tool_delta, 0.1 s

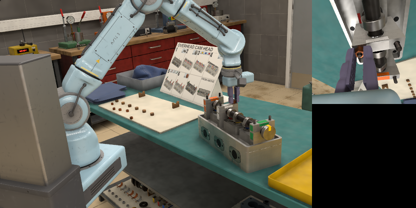R 236 370 1087, 1 100 0, -94 1 -34, 12. Base. Camera 535, -3 32 95, 100 9 0

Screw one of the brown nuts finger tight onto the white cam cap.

R499500501500500514488 B500500500
